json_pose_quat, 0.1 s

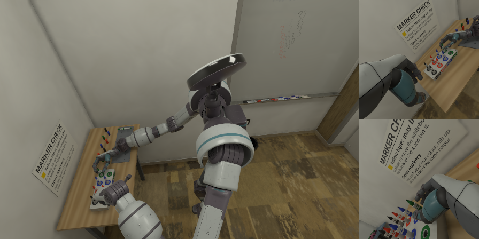R 768 -85 882, 5 99 -9, 100 -5 -2, 27, tips 21 33 154, 34 81 155, 9 80 154. L 581 227 1045, 0 0 -100, -94 34 0, 40, tips 21 -28 153, 34 -88 154, 9 -88 154. Base. Camera 189 689 2056, -1 -72 -69, -100 6 -5
{"right": {"position": [0.768, -0.085, 0.882], "rotation": [0.470, -0.539, -0.504, -0.483], "gripper": 0.027, "thumb": [0.021, 0.033, 0.154], "index": [0.034, 0.081, 0.155], "middle": [0.009, 0.080, 0.154]}, "left": {"position": [0.581, 0.227, 1.045], "rotation": [0.001, -0.576, 0.818, 0.000], "gripper": 0.040, "thumb": [0.021, -0.028, 0.153], "index": [0.034, -0.088, 0.154], "middle": [0.009, -0.088, 0.154]}, "base": [0.000, 0.000, 0.000]}

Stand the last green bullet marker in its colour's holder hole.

{"right": {"gripper": 0.030, "index": [0.034, 0.083, 0.155], "middle": [0.009, 0.083, 0.154]}, "left": {"index": [0.034, -0.088, 0.155], "middle": [0.009, -0.087, 0.154]}}
